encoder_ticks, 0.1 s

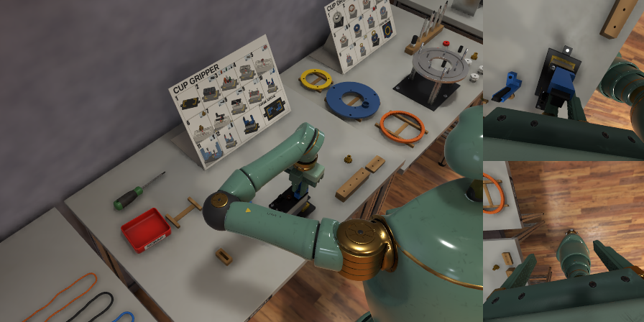R joints 141 84 -111 131 -119 130 -129, 330 -360 233, -1 0 -100, -77 -64 0, 110. L joints 87 57 -78 126 -133 118 -23, 397 235 124, 0 0 -100, -78 -63 0, 15. Torso joints 306. Base. Camera -325 598 1184, 62 -17 -76, -26 -97 0
3649,3003,786,3537,692,3523,585,110,3041,2702,1166,3485,536,3393,1785,15,306,0,0,2048

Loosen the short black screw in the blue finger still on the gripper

3651,3003,787,3537,692,3526,584,110,3050,2704,1157,3487,542,3387,1613,15,305,0,0,2048
